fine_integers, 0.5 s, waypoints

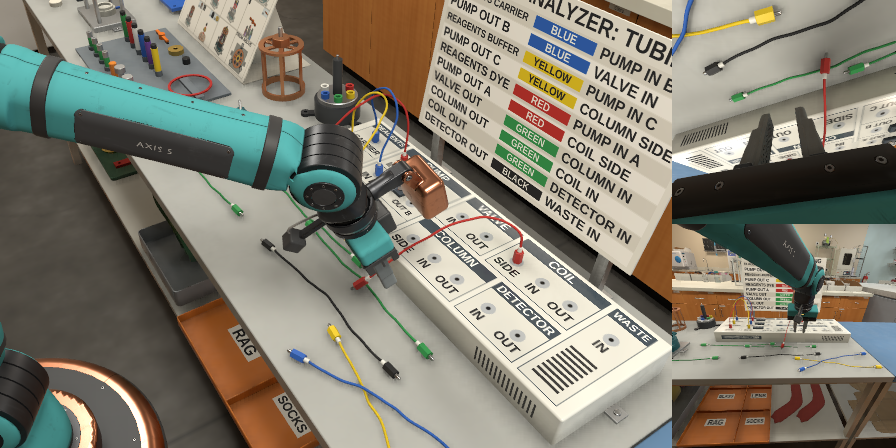R 576 -373 110, 37 -9 -92, 24 97 0, 28. Camera 105 -848 769, 48 59 -65, 78 -63 0
57619,-37284,11036,3277,27315,-646,2779

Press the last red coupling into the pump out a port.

58997,-29853,7511,8968,28042,-899,2779
